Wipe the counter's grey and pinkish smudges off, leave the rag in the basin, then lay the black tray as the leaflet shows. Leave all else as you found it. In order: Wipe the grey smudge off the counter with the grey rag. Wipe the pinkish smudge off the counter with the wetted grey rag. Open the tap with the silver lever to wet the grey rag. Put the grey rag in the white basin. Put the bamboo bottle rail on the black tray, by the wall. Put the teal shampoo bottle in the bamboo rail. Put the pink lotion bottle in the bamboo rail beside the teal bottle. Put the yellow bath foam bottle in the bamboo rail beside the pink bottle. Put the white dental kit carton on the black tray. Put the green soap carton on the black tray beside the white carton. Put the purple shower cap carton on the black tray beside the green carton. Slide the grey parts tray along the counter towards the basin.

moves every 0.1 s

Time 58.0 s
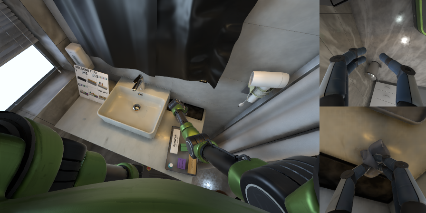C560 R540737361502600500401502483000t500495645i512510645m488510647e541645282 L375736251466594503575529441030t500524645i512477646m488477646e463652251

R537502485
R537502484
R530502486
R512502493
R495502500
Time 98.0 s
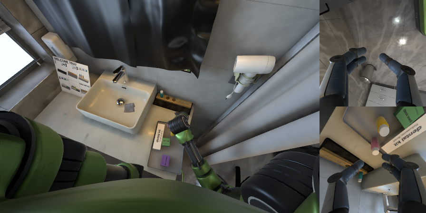C560 R518686331477593530422501438041t500470645i512529647m488529646e557654231 L375736252466594503575530441030t500524645i512477646m488477646e463652251

R501510491500496501500
hold
hold
hold
R500500499
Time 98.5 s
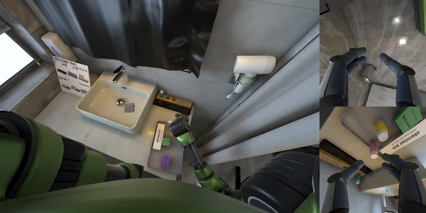C560 R518688329476593529423500436041t500470645i512529647m488529646e559653228 L375736252466594503575530441030t500524645i512477646m488477646e463652251

hold
hold
R500500500
R499501500
hold
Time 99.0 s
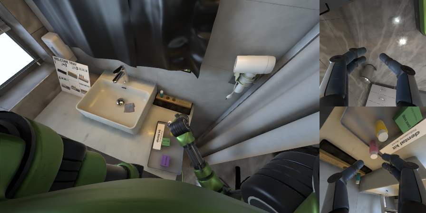C560 R518688329476593529423500436041t500470645i512529647m488529646e559653228 L375736252466594503575530441030t500524645i512477646m488477646e463652251

hold
hold
R497512503
R494525507499500500500
R492535510
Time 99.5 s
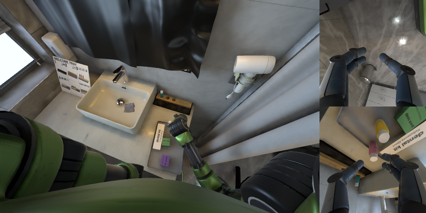C560 R516693331476593528423500436041t500470645i512529647m488529646e558653229 L375736252466594503575530441030t500524645i512477646m488477646e463652251

R491535510
R492532509
R494526507
R496516504
R498507502
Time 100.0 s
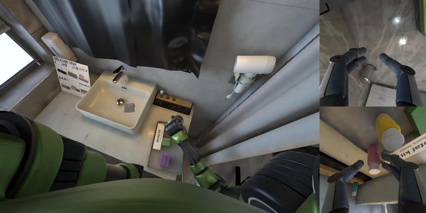C560 R513705334476593528423500436041t500470645i512529647m488529646e556654233 L375736251466594503575530441030t500524645i512477646m488477646e463652251

hold
hold
hold
Rt500508500i500491499m500492500
Rt500502500i500497499m500499500
